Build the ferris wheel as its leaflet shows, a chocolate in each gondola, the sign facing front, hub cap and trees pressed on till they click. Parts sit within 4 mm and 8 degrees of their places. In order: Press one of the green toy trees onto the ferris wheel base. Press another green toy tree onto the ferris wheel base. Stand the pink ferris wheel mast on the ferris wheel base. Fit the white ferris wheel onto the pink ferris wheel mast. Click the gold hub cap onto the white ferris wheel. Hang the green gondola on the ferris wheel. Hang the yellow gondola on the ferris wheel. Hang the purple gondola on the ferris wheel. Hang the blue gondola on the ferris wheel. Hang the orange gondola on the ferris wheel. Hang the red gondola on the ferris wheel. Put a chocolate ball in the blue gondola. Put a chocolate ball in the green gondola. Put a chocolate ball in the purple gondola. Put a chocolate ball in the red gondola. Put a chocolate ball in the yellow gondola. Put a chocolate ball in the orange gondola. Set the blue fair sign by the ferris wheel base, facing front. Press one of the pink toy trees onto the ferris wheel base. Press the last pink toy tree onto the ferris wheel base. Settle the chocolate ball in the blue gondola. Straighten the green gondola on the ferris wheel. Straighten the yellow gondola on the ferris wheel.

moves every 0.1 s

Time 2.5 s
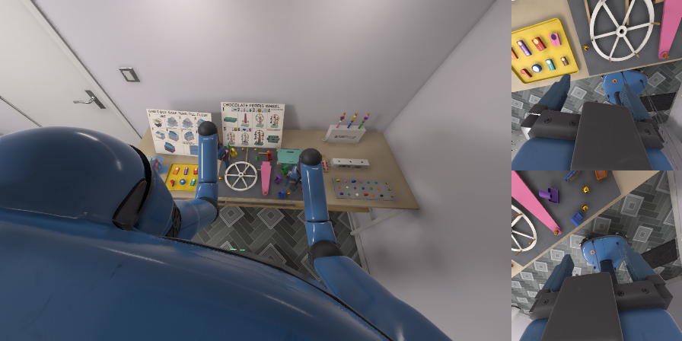C557 R545685343500600500590500457094e549645265 L448685378500600500590500457094e452650302

hold
B501499501
B505498505
B509496510
B514493515
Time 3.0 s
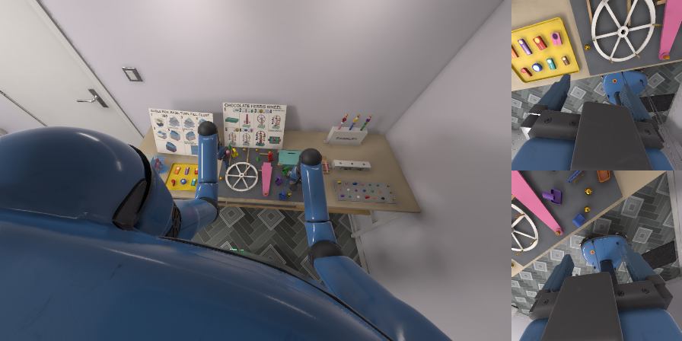C557 R546684343500600500590500457094e549645265 L448685379500600500590500457094e452650303

B518491519
B522490524
B526488527
B529487530
B531486533
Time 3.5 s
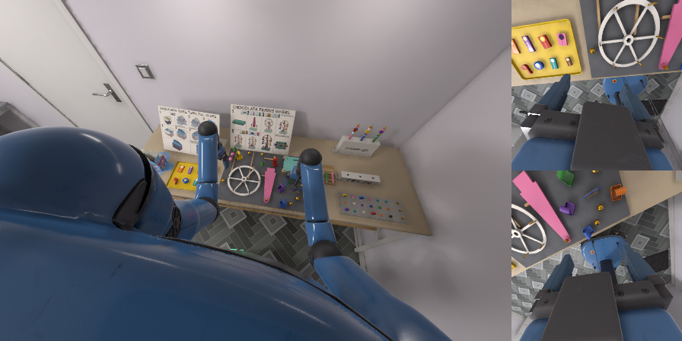C557 R545684343500600500590500457094e548645264 L448685379500600500590500457094e451650302

B532485535
B533484536
B534485537
B535485537
B534485536
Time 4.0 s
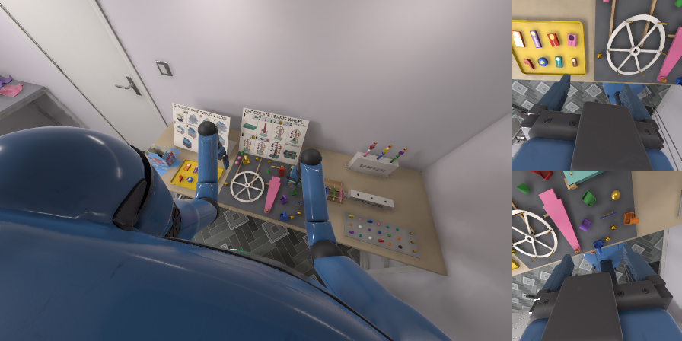C557 R545684343500600500590500457094e548645264 L448685379500600500590500457094e451650302

B532485535
B530486533
B528487530
B524489526
R499499499 B521490522
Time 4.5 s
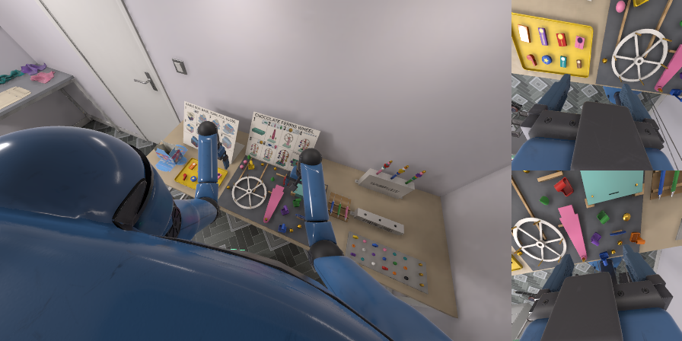C558 R545685343500600500590500457094e548645264 L447685378500600500590500457094e451650301

B517492518
L499499499 B513494514
B508496509
B503498504
hold
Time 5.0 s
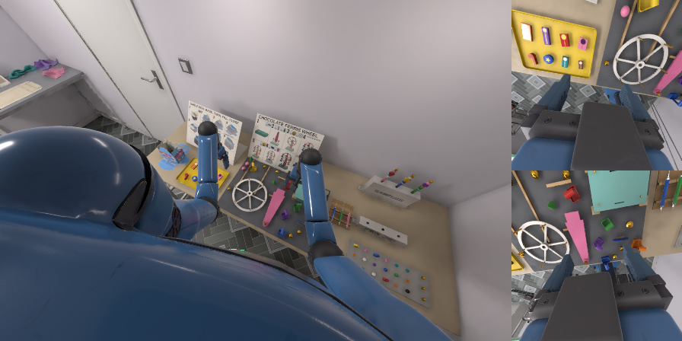C558 R545685343500600500590500457094e548645265 L447685378500600500590500457094e451650302

hold
hold
hold
hold
hold
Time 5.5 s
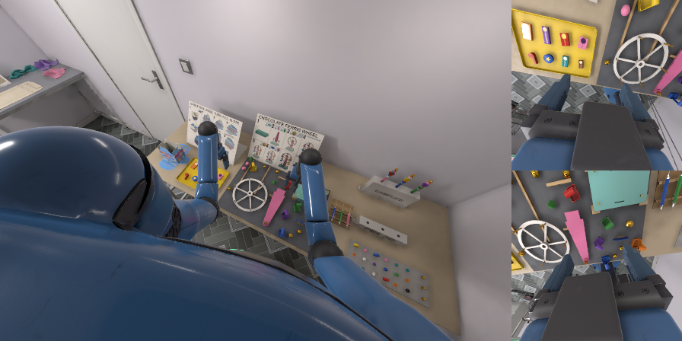C557 R545685343500600500590500457094e549645265 L448685378500600500590500457094e452650302

hold
hold
hold
R500502499 L500502499
R500508500e500508500 L500508500e500508500
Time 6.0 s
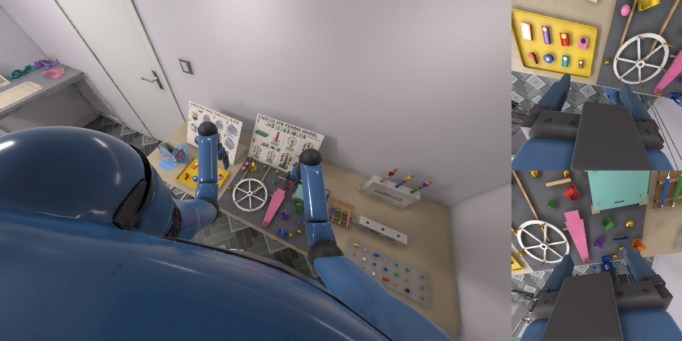C557 R545685343500600500590500457094e549645265 L448686378500600500590500457094e452650302

R500515500e500517501 L500515500e500517501
R500521500e500521500 L500521500e500521500
R500525501e500521499 L500525501e500521499
R500524500e500521499 L500524500e500521499
R500522499e500521499 L500522499e500521499
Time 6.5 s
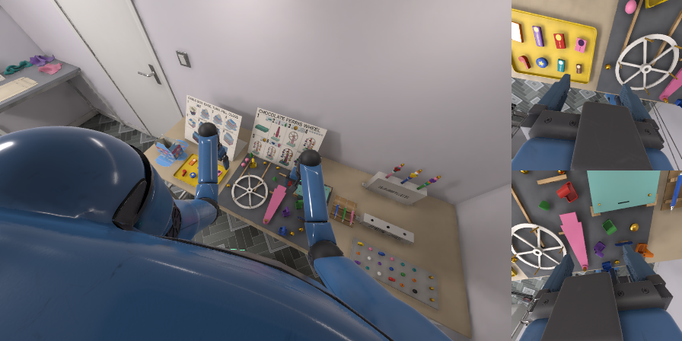C558 R545686343500600500590500457094e549644265 L448687378500600500590500457094e452649302

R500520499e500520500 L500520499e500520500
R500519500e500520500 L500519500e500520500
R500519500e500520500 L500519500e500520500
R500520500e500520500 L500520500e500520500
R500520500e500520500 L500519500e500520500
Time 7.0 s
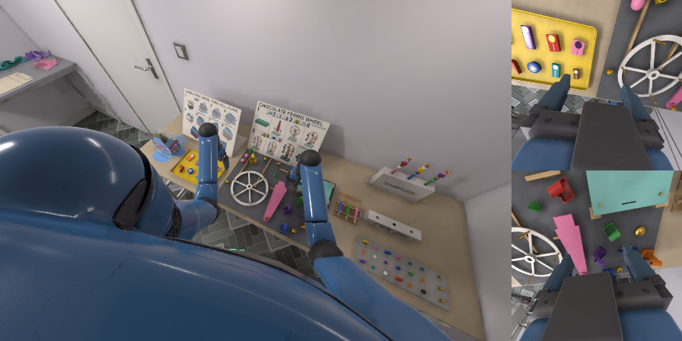C557 R545686343500600500590500457094e549644265 L448687378500600500590500457094e452649302

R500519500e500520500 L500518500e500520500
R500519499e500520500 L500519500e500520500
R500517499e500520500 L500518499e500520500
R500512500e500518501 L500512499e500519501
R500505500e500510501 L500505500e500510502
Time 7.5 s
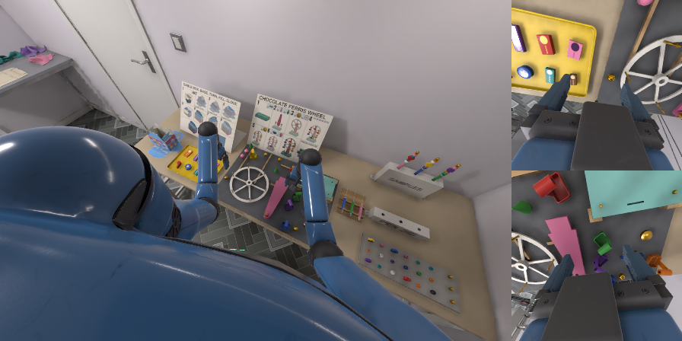C557 R545685343500600500590500457094e549644265 L448685378500600500590500457094e452649302

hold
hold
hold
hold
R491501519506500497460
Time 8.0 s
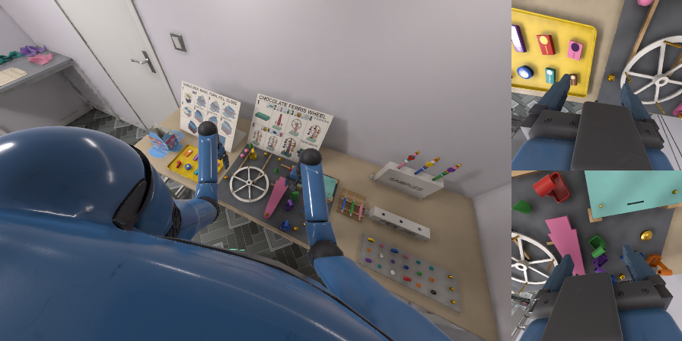C557 R545685344501600502590500457094e549645265 L448685379500600500590500457094e452650302

R482502539513501494460
R479502545515501492460
R479503544515500492500
R480502543516500493463
R481501542516501493500
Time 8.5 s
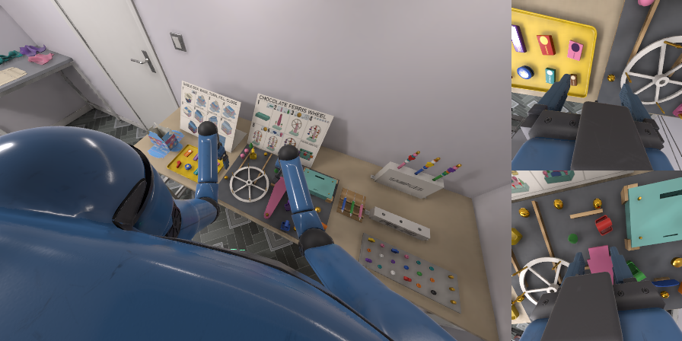C557 R534686368515595529590500455043e542640272 L448685378500600500590500457094e452650302

R481501540516501493500
R481504537514500493500
R486512525510500495500
R492517513
R496513505502499500500
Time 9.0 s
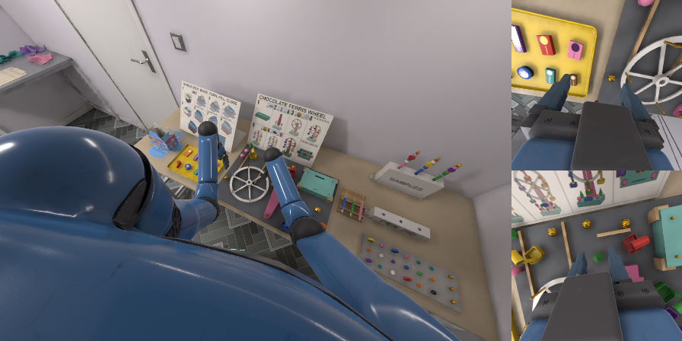C558 R526692382523587544589500455042e535633279 L448685378500600500590500457094e452650302

hold
R500500499501500500500
hold
hold
R500511500
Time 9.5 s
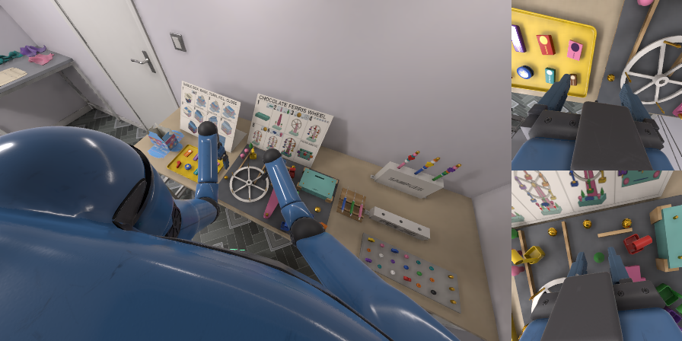C557 R526693382522586545589500455042e534633279 L448685378500600500590500457094e452650302

R499522500
R499522501
R499518502
R500515501
R500511500
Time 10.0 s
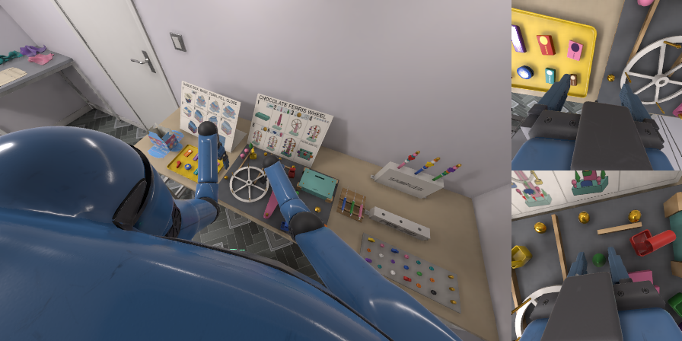C557 R526704383522586545589500455042e533630282 L448685378500600500590500457094e452650302

R500506500
hold
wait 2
R500500499500500500478
hold
hold
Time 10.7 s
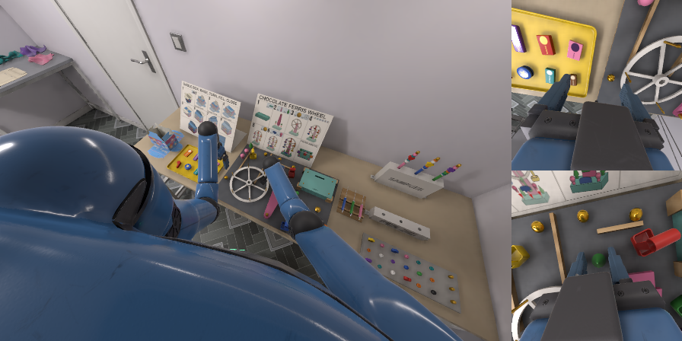C557 R526705382522586545589500455042e533630283 L448685378500600500590500457094e452650302

hold
hold
hold
R500497500
R501493500500500500492
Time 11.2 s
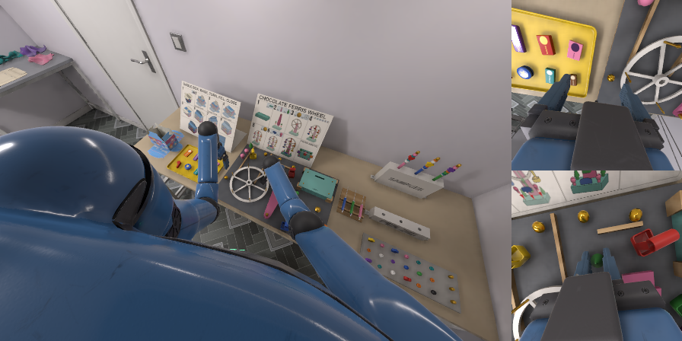C557 R526704383522586545589500455025e533630283 L448685378500600500590500457094e452650302

R501488499
R501483499
R501479500
R501477501500500500504
R500482501
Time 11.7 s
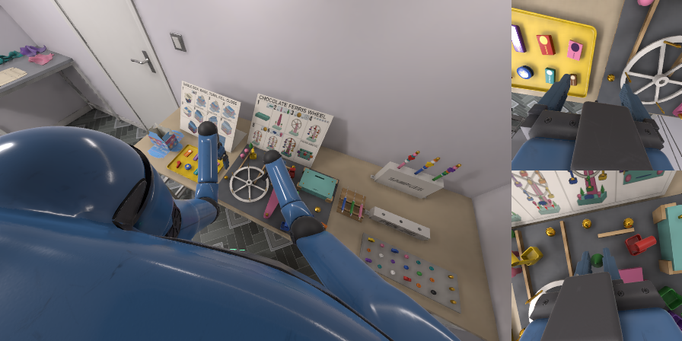C557 R526694383522586545589501455025e534633280 L448685378500600500590500457094e452650302

hold
R500498500
hold
hold
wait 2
R519497510505499499500
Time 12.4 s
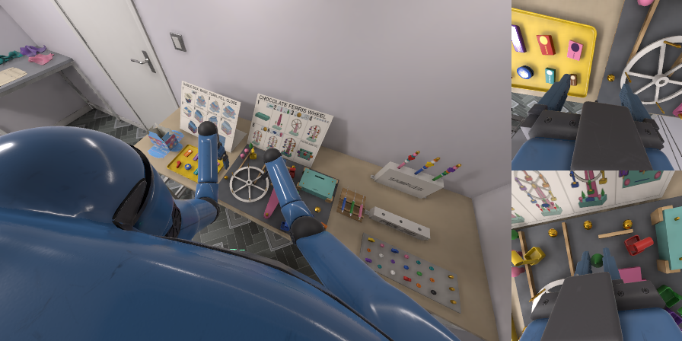C557 R526693383522586545589500455025e534633280 L448685378500600500590500457094e452650302

R539493518509498498500
R549492515508498498500
R550492506506499497500
R548493495503500498500
R546496485499501500500
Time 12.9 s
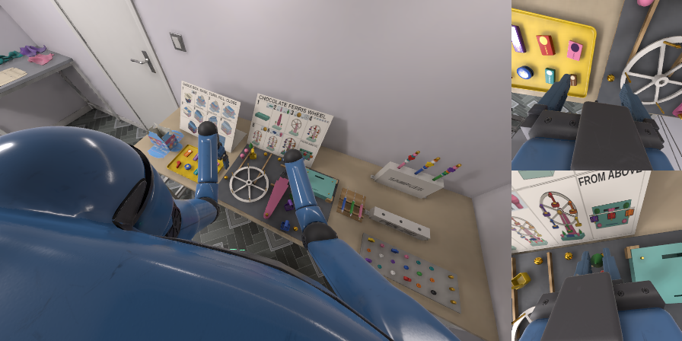C558 R551689387524580555591502458025e545638275 L447685378500600500590500457094e452650302

R541498477495502501500
R536502474493502502500
R524511481495502502500
R512519491497501501500
R504514497
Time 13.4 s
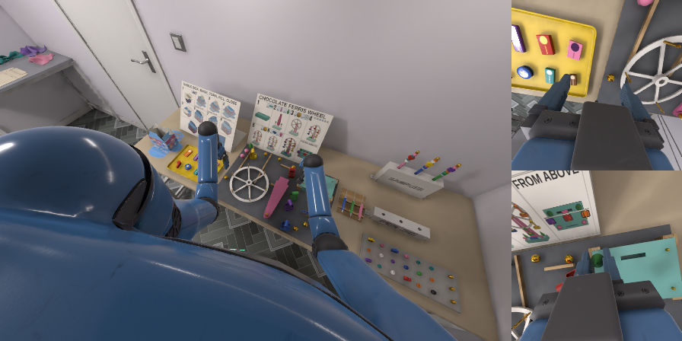C557 R567693378523585548589501455025e552642270 L447685379500600500590500457094e452650302

hold
R500500500
hold
hold
R501500498
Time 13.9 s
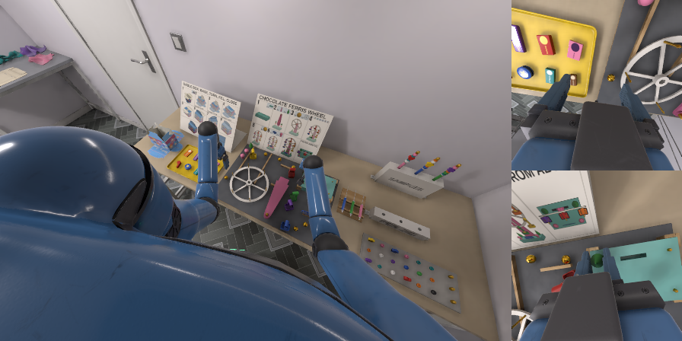C557 R567694377523585548589501455025e552642270 L448685379500600500590500457094e452650302

R501501496501500499500
R500502497
R499502499
R500503500
R500504500
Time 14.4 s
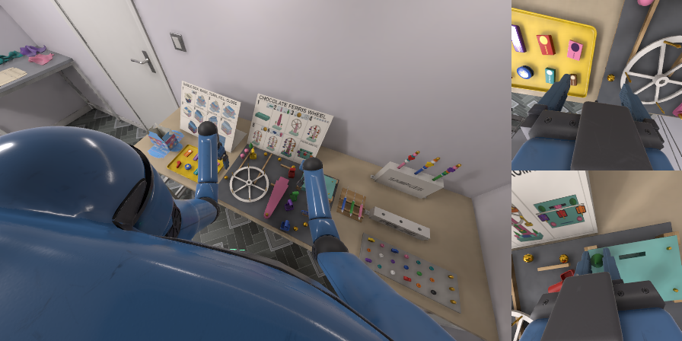C557 R568695377524584549589501455025e552643268 L448685379500600500590500457094e452650302

hold
hold
hold
R500501500
R500503500
R500504500
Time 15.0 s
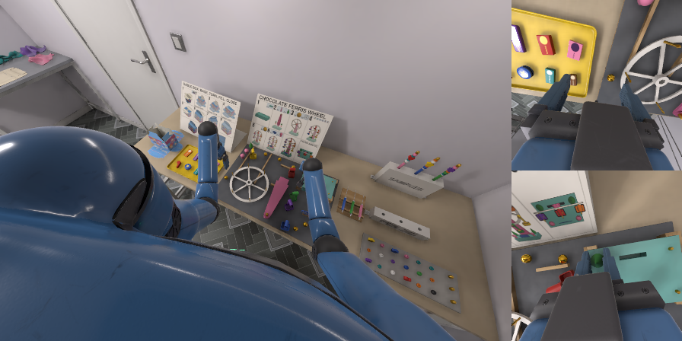C557 R568696377524584549589501455025e552643268 L448685379500600500590500457094e452650302

R500505500
hold
hold
R499503499
R499501499
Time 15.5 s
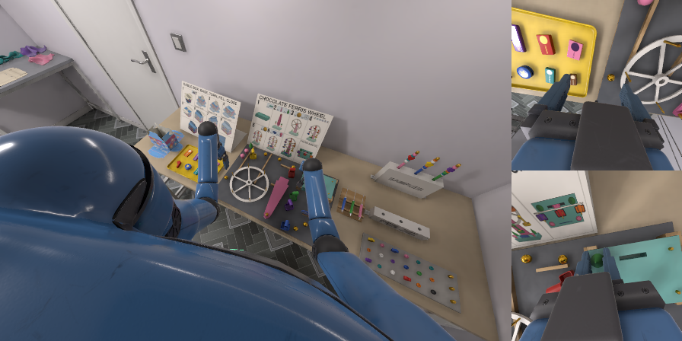C557 R568696377524584549589501455025e552643269 L448685379500600500590500457094e452650302

hold
hold
R499500499
hold
R499500499499500501517 L500500500500500500460
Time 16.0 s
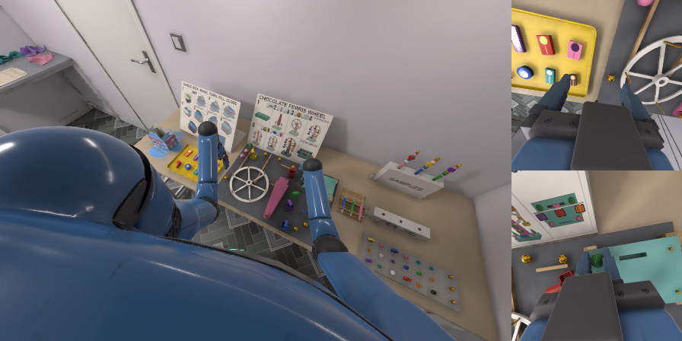C557 R568696376524584549589501455025e552643268 L448685378500600500590500457094e452650302

L500500500500500500460
R499500499500500500500 L500499499500500500460
hold
L500500500500500500460
L500500500500500500466
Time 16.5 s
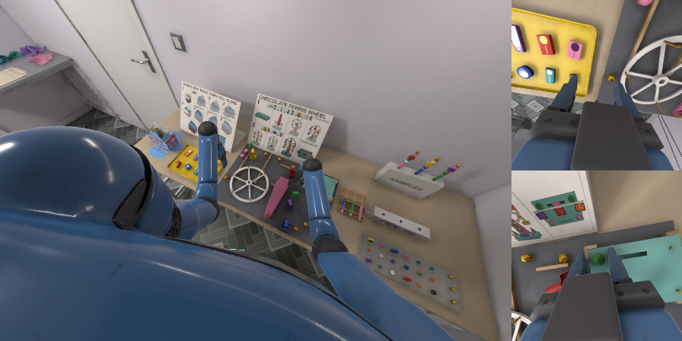C557 R568696376524584548589501455042e552643268 L448685378500600500590500457061e452650302

hold
hold
R500498499 L502500502501499500500
R498487492 L511501513504494500500
R498476484501499500500 L521502524508488500500
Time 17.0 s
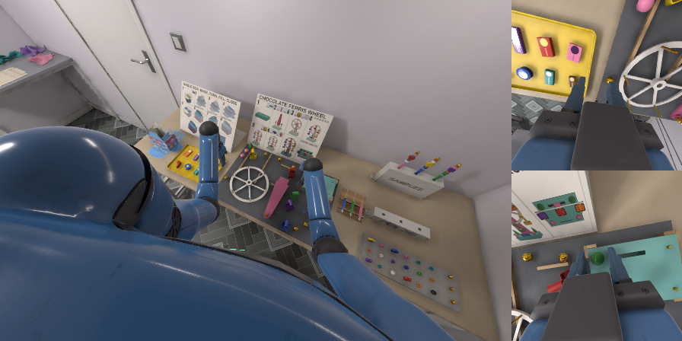C557 R567694375524584548589501455042e552644267 L450686381500600503592501461042e453650303

R507474478503497499500 L526500530510485500500
R518475474506495498500 L527499531510485499500
R523476470508494497500 L526498530510485499500
R525476467508494497500 L524499529510485500500
R529477466508493497500 L525500529510485500500
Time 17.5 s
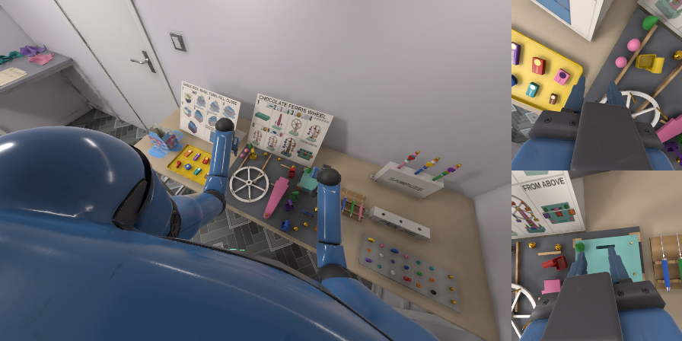C557 R576680360521577560593502464042e554653248 L464686398497598520599506489042e458647309

R532479466508493497500 L526499531510485500500
R533482466507494498500 L525500531510486500500
R533485466506495498500 L525500530511486499500
R533488465505496498500 L525500530511485499500
R532489463505497498500 L524500530510485500500
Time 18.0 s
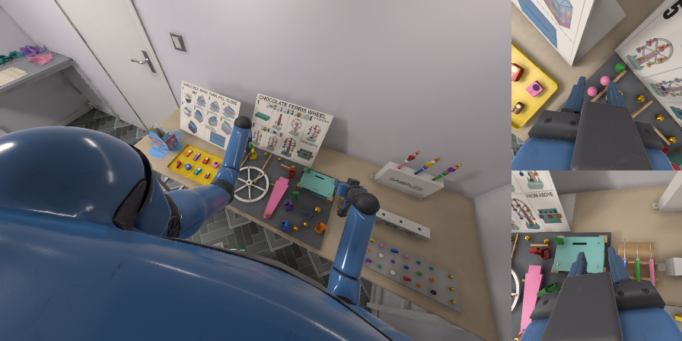C557 R594670341517568571597503475042e555656230 L478686415489593536598504519042e466641316

R531489463505497498500 L524501530510485500500
R530489463504497499500 L523502528510486500500
R531489463504497499500 L517510520507491500500
R532490464504497498500 L509518510504495499500
R532489466504497498500 L502513504
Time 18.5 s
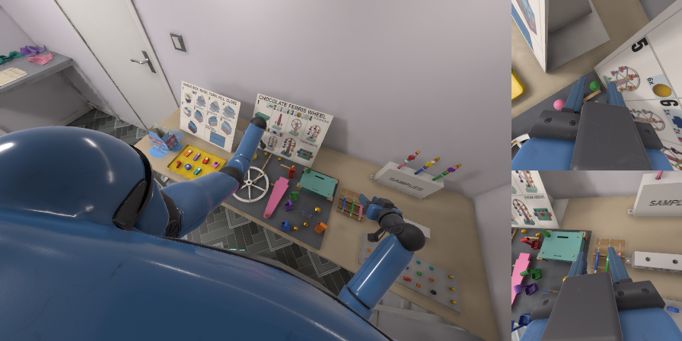C557 R612664320514561578598502481042e551657221 L488691427480587545592500539042e473633325

R533488466504497499500 L499504501
R534489466504497499500
R535491466503497498500
R536491464503497499500
R533491465503497499500
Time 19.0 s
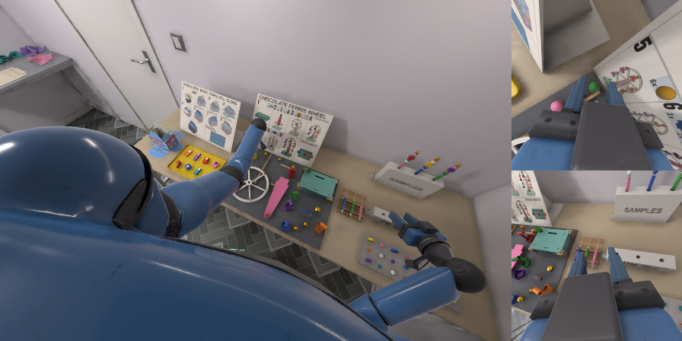C557 R631658301510554583599501488042e557657223 L488692428481587546592500540042e474633325

R520495479502498499500
R506499494
hold
hold
hold
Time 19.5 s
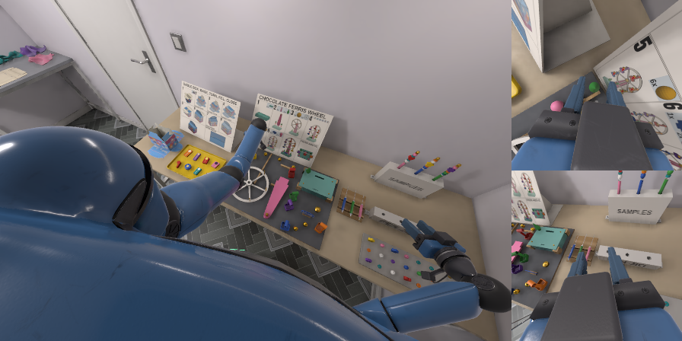C557 R636657295509553584599500490042e561656223 L488692428481587546592500540042e474633325

L500510499
L500521499
L500522500
R500499500 L500518501
L500516500
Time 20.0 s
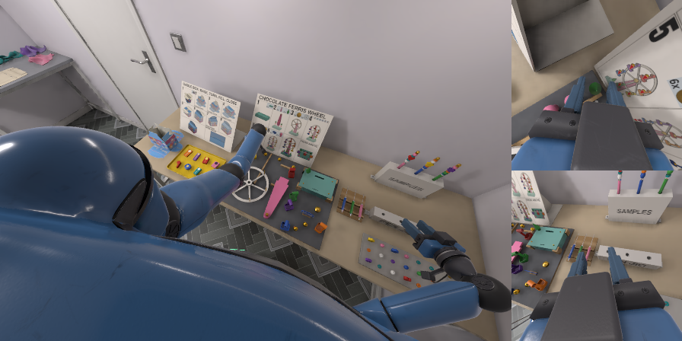C557 R636657295509553584599500489042e560656223 L488701428480587546592500540042e474631327

L499513499
hold
L500501500
hold
hold
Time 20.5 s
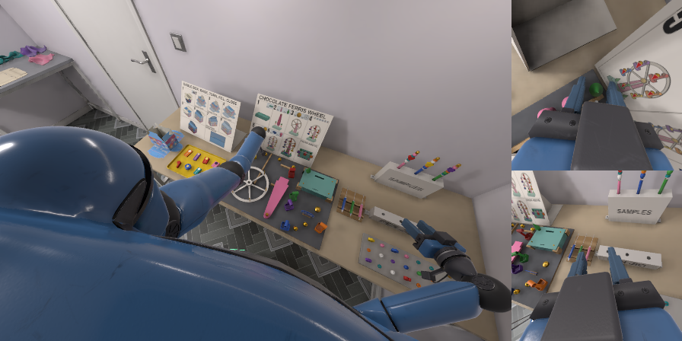C557 R636657295509553584599500489042e560656224 L488704428481587546592500540042e474630328

L500501500500500500478
hold
hold
hold
hold
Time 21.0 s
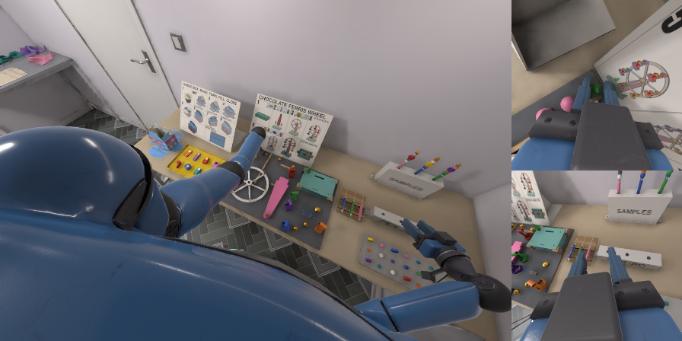C557 R636657295509553584599500489042e560656223 L488704428481587546592499540024e474630328

hold
L499499499
L499496499500500501493
L499491500500500501504
L499484501
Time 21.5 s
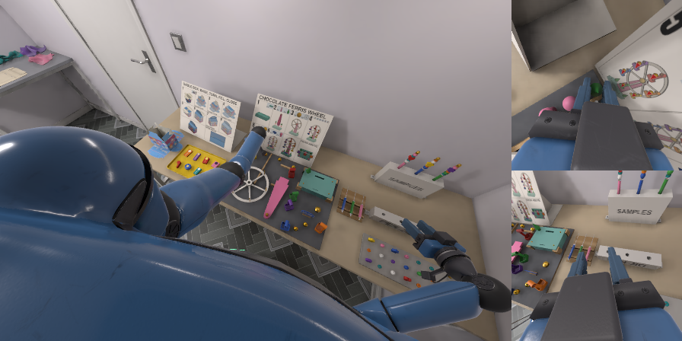C557 R636657295509553584599500489042e560656223 L488703428480586546592500539024e474631327

L499480501
L500478500
L500477500
L500485500
L500495500
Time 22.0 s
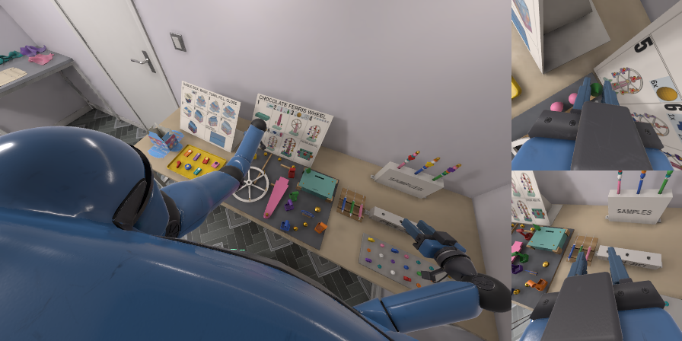C557 R636657295509553584599500489042e560656223 L487692428480586546592500540024e474633325

hold
hold
hold
L520497490500503500500
L539493479499506500500
L545491473499507500500
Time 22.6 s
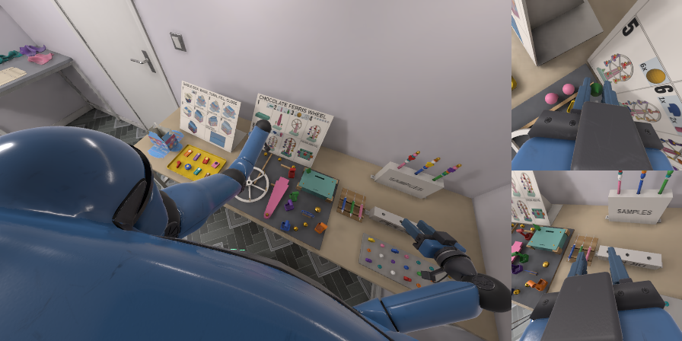C558 R636657295509553584599500489042e561656223 L496691423482587547594500535024e477635322

L545490472500507500500
L544491472500507500500
L542492474499507499500
L542492474499508499500
L543491474500508500500
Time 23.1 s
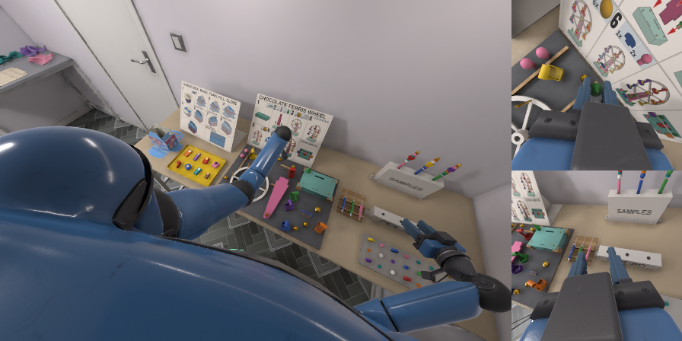C557 R636657295509553584599500489042e560656223 L521685408490587548598500522024e484639313

L543490474500507500500
L544490473500507500500
L544491472499507500500
L543491472499507499500
L543490473500508499500
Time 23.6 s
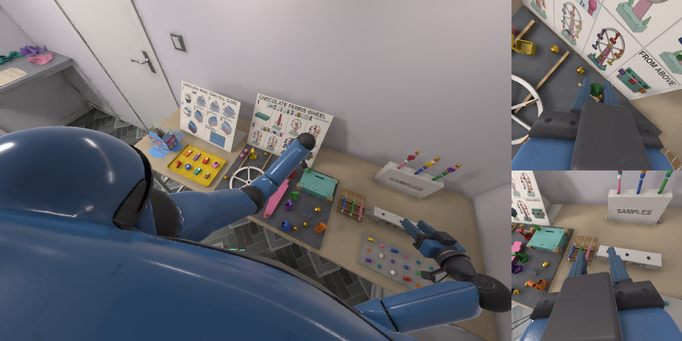C557 R636657295509553584599500489042e560656223 L545680393496587549600500508024e492638307

L545491474500509500500
L547496472499510500500
L547501471499511500500
L545506472500513499500
L542510473500514499500
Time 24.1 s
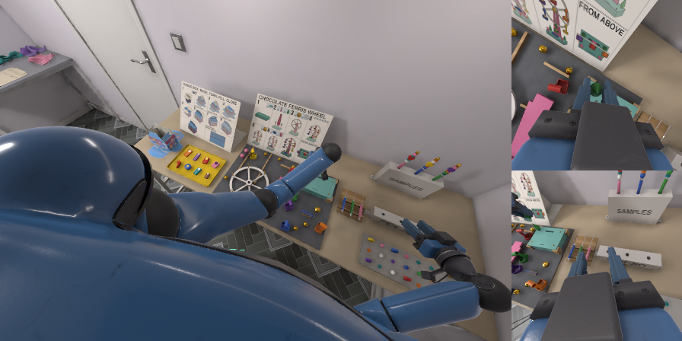C557 R636657295509553584599500489042e560656223 L571679378506587548599500487024e503634303

L541513474499515499500
L541515474499516499500
L541516474499516499500
L538517476499515499500
L526520486500510500500
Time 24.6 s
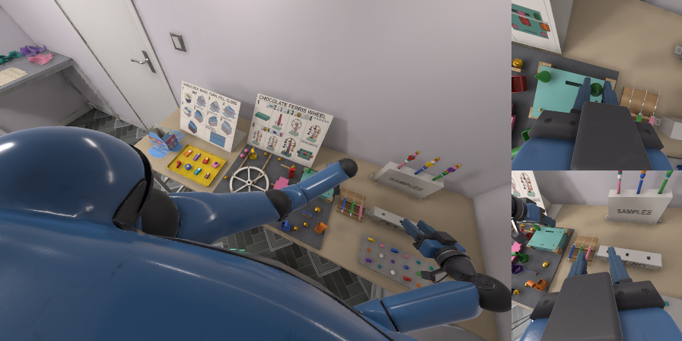C557 R636657295509553584599500489042e560656223 L594688364520588543591499459024e512627300

L513522495500505500500
L505515499
hold
hold
hold
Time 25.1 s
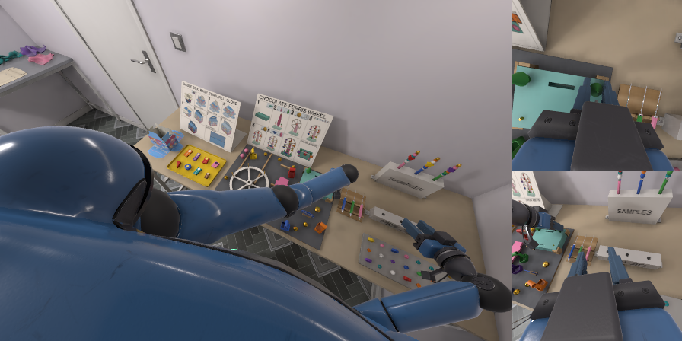C557 R636657295509553584599500489042e560656223 L598694362522588542589499455024e516623301

L499499500500500499500
L498498499500501499500
L499500499
L500501500
L501502500
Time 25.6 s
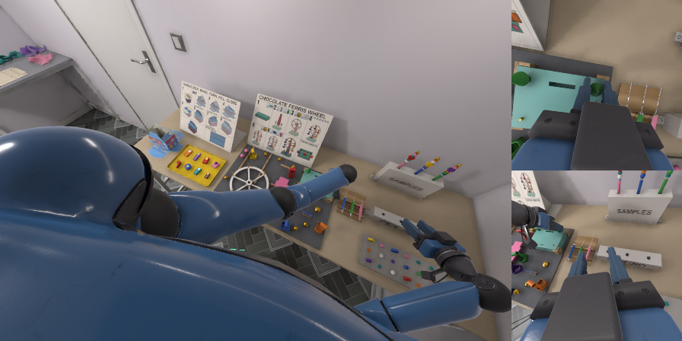C557 R636657295509553584599500489042e561656223 L597695362523588542589498455024e515625300

L501503500
hold
hold
hold
L500501500
L500503500
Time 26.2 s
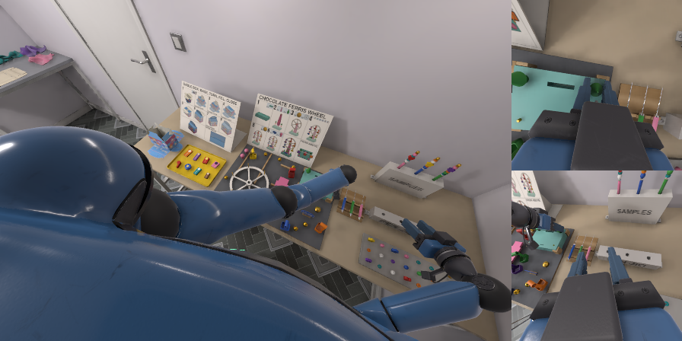C557 R636657295509553584599500489042e561656223 L597696362523588542589498455024e516624301

L500504501
L500504501
hold
hold
L499501500
